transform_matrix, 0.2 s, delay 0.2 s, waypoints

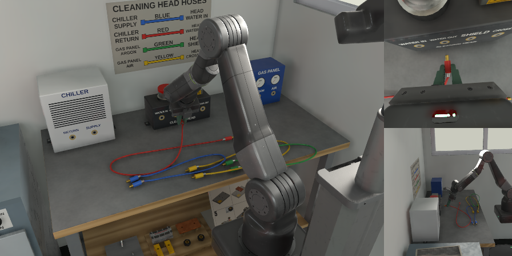R 657 14 62, 39 -3 -92, -6 -100 0, 15. Base. Camera -444 474 802, 76 -35 -54, -42 -91 0
matrix: 0.920 -0.065 0.388 0.657 -0.058 -0.998 -0.028 0.014 0.389 0.003 -0.921 0.062; gripper: 0.015
base: 0.000 0.000 0.000

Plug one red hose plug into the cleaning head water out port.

matrix: 0.921 -0.022 0.390 0.664 -0.019 -1.000 -0.011 0.015 0.390 0.003 -0.921 0.060; gripper: 0.000
